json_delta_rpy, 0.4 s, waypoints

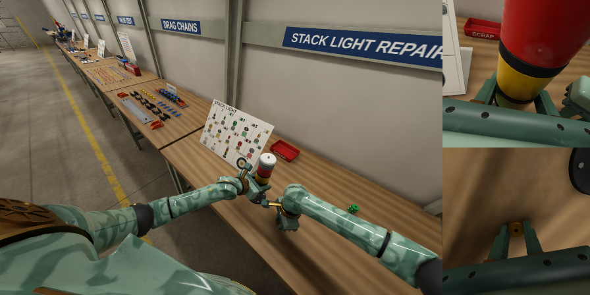R 413 -96 18, 0 0 -100, 92 39 0, 25. L 518 12 111, 70 -57 -42, -63 -78 1, 56. Base. Camera 100 33 668, 67 29 -68, 40 -92 0

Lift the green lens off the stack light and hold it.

{"right": {"position": {"x": 0.4, "y": 0.1, "z": -3.4}, "grip": 0.45}, "left": {"position": {"x": -0.4, "y": -0.5, "z": -0.3}, "rotation": {"roll": 0.1, "pitch": -0.2, "yaw": 0.0}, "grip": 0.42}}
